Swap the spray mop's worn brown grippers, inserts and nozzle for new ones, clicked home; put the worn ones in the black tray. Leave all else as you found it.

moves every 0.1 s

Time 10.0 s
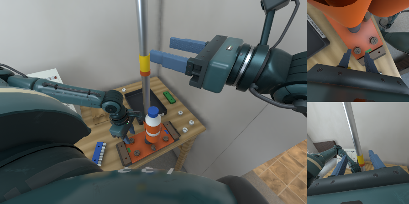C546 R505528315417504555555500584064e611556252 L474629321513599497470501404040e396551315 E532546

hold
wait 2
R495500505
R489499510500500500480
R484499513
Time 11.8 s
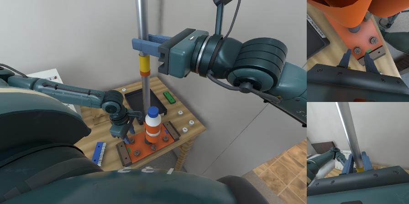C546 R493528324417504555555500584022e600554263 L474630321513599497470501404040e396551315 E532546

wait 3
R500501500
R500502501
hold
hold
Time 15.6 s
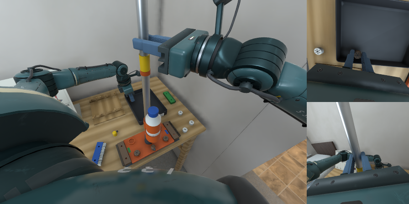C546 R493528324416504555555500584021e600554263 L467636387514599508538503407023e413561327 E532546

L493513508498494499500
hold
L499501500
hold
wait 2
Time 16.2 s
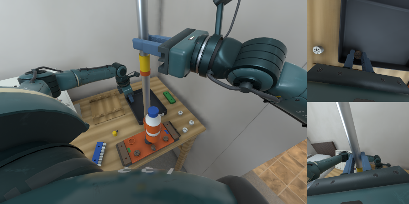C546 R493528324416504555555500584021e600554263 L466638389514599508541502409023e414562327 E532546

L500500500500500500514
hold
hold
hold
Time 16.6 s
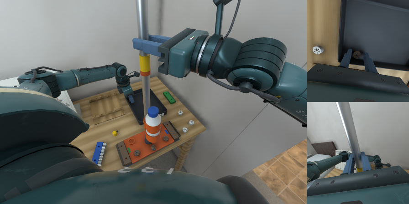C546 R493528324416504555555500584021e600554263 L466638389514599508541502409037e414562327 E532546

L500495500
L499486500
L496477504500498500504
L491474512500495499500
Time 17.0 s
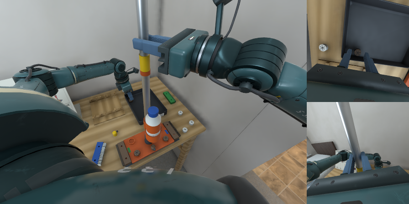C546 R493528324416504555555500584021e600554263 L465631390514599508543502410041e413560327 E532546

L484478526501489498500
L476488541502483497500
L473499546503481496500
L476507540503481496500e516503508
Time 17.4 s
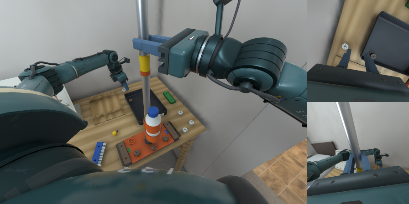C546 R493528324416504555555500584021e600554263 L455627406516598514563501422041e416560329 E532546

L482512530503485496500
L489514519502490498500
L494513511502494499500
L496510507502496500500
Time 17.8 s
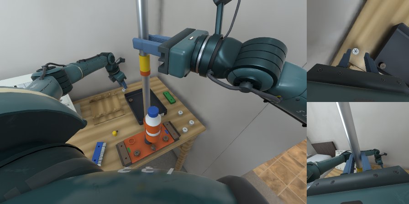C546 R493528324416504555555500584021e600554263 L451632413517597519573501431041e422562331 E532546

L497505503501498500500
L499502501500499500500
hold
hold
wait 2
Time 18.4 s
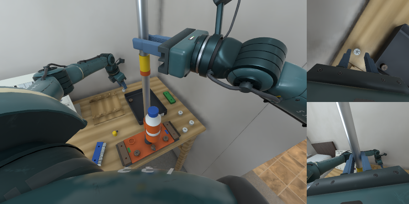C546 R493528324416504555555500584021e600554263 L450633414517597520574501433041e422562332 E532546

L501508502500500500496
L502515504
L502517503
L501514502
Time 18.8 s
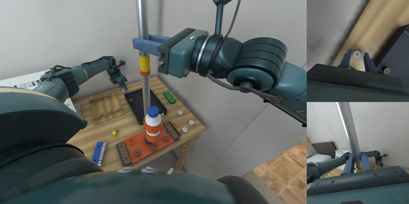C546 R493528324416504555555500584021e600554263 L451638415517597520574501433037e426564332 E532546

R500502500500500500500 L500508501
hold
hold
R500502501 L499500500500500500463
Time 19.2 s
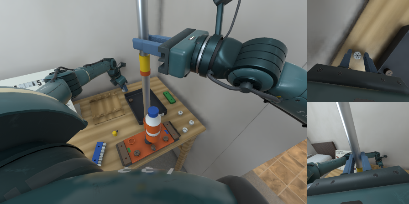C546 R493528324416504555555500584021e600554263 L451640415517597520574501433037e428565333 E532546

hold
hold
hold
hold
hold
